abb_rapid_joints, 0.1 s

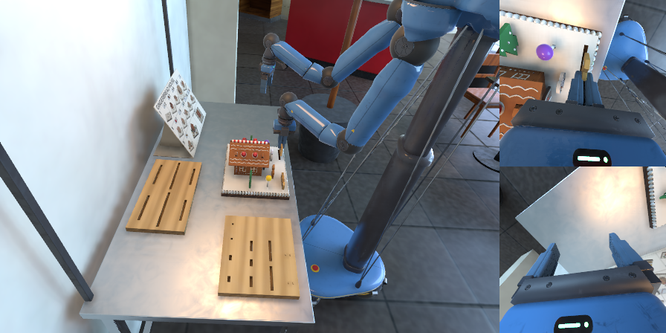R joints 4 28 88 0 -115 -4, 584 -255 239, 0 0 -100, 0 100 0, 94. L joints -32 6 93 0 -100 140, 412 12 98, -1 1 -100, -95 -32 0, 7. Torso joints 840. Base. Camera 243 1095 872, 21 -73 -65, -94 -33 7
T_ROB_R: MoveAbsJ [4.5,27.7,87.6,0.0,-115.1,-4.5], vmax, fine, tool0;
T_ROB_R: g_MoveTo 94.0;
T_ROB_L: MoveAbsJ [-31.8,5.7,93.5,-0.4,-100.0,140.2], vmax, fine, tool0;
T_ROB_L: g_MoveTo 7.5;
Set_torso [840.5];
Set_base [0.0,0.0,0.0];

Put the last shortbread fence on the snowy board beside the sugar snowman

T_ROB_R: MoveAbsJ [4.4,27.7,87.6,0.0,-115.2,-4.4], vmax, fine, tool0;
T_ROB_L: MoveAbsJ [-32.2,6.2,90.3,-0.1,-96.6,140.9], vmax, fine, tool0;
T_ROB_L: g_MoveTo 0.4;
Set_base [-0.1,0.1,0.0];
